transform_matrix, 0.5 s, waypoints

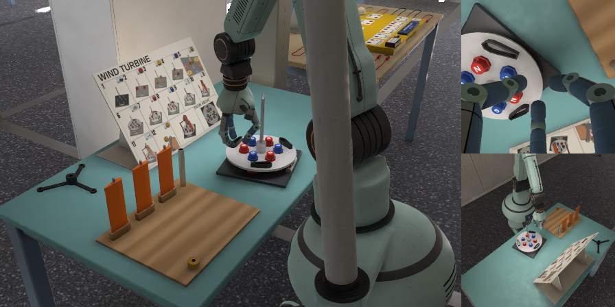R 291 -146 130, 1 -6 -100, 94 35 -1, 28, tips 0 -23 147, 19 11 146, -19 11 146. Base. Camera -242 794 713, 44 -75 -50, -86 -50 0
matrix: -0.353 0.935 0.008 0.291 0.934 0.353 -0.061 -0.146 -0.060 -0.014 -0.998 0.130; gripper: 0.028; thumb: 0.000 -0.023 0.147; index: 0.019 0.011 0.146; middle: -0.019 0.011 0.146
base: 0.000 0.000 0.000

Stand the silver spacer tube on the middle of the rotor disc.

matrix: -0.817 0.576 -0.003 0.330 0.576 0.817 -0.003 -0.107 0.001 -0.005 -1.000 0.164; thumb: 0.000 -0.022 0.147; index: 0.020 0.011 0.147; middle: -0.019 0.011 0.147
